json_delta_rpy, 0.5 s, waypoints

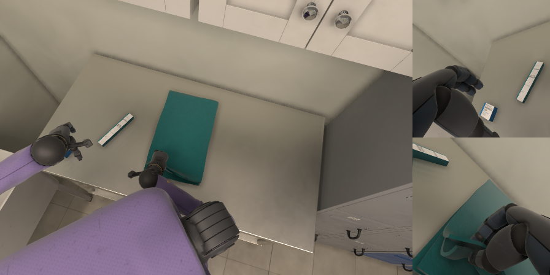R 382 -238 34, 9 -7 -99, 75 -65 11, 2, tips 17 26 106, 26 44 108, 7 44 108. L 477 -11 277, 0 0 -100, -100 0 0, 83, tips 17 11 104, 26 -92 107, 7 -92 107. Camera 20 -188 1034, 34 -26 -91, -48 -87 7

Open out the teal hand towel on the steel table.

{"right": {"position": {"x": 11.7, "y": -9.7, "z": 23.0}, "rotation": {"roll": 0.0, "pitch": -0.1, "yaw": 0.0}, "grip": 0.00, "thumb": {"thumb_x": 4.0, "thumb_y": 36.0, "thumb_z": -17.0}, "index": {"index_x": 0.0, "index_y": -24.0, "index_z": -16.0}, "middle": {"middle_x": 0.0, "middle_y": -15.0, "middle_z": -8.0}}, "left": {"position": {"x": -0.1, "y": -0.1, "z": 0.1}, "rotation": {"roll": 0.0, "pitch": -0.1, "yaw": 0.0}}}
